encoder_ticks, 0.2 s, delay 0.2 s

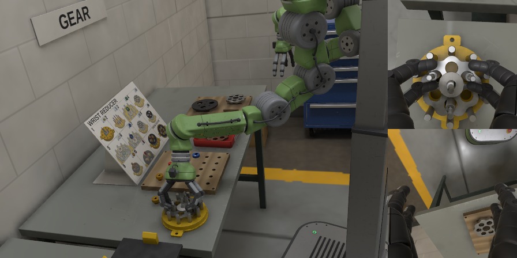R joints 31 -37 92 63 106 164 -15, 377 -372 144, 0 0 -100, 0 100 0, 126, tips 18 -74 147, 18 74 147, -18 74 147, -18 -74 147. L joints 49 -14 64 47 125 100 -61, 321 625 26, -15 45 -88, 95 31 0, 42, tips 19 29 130, 18 -29 131, -18 -29 130, -18 30 131. Torso joints 770. Base. Camera -321 1328 761, 55 -71 -44, -82 -55 -14
2397,1627,3091,2769,3252,3913,1879,126,18,-74,147,18,74,147,-18,74,147,-18,-74,147,2600,1890,2778,2587,3468,3185,1350,42,19,29,130,18,-29,131,-18,-29,130,-18,30,131,770,0,0,2048

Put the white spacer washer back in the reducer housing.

2397,1622,3107,2759,3247,3918,1874,126,18,-74,147,18,74,147,-18,74,147,-18,-74,147,2599,1882,2801,2621,3441,3247,1302,32,19,24,130,18,-24,131,-18,-25,130,-18,24,130,766,0,0,2048
